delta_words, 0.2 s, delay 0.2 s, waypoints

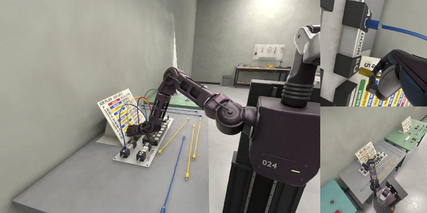R -157 461 850, -22 55 80, -97 0 -26, 0, tips 15 31 90, 16 45 92, 5 38 52, -8 37 47, -19 35 43. Base. Camera 541, 1 31 95, 100 -2 0

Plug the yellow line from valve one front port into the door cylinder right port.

R right 5 down 12 near 4 tipaway 0 open 1t504525481i506476478m500500500r500499500l501500500 B500500500
